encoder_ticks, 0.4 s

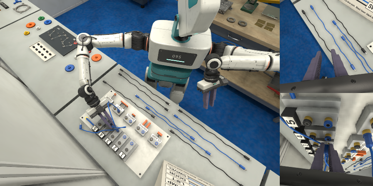R joints 106 76 -120 98 -53 41 127, 524 -307 924, 41 56 -72, -81 59 0, 13. L joints 132 45 -102 141 -80 96 -54, 344 220 1056, 39 28 -88, 57 -82 0, 28. Torso joints 351. Base. Camera 737 -93 1767, -48 -9 -87, -19 98 0
3249,2914,677,3167,1444,2511,3493,13,3549,2556,883,3656,1134,3145,1436,28,351,0,0,2048

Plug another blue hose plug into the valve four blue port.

3257,2934,677,3169,1434,2535,3492,0,3550,2551,885,3657,1138,3146,1441,28,352,0,0,2048
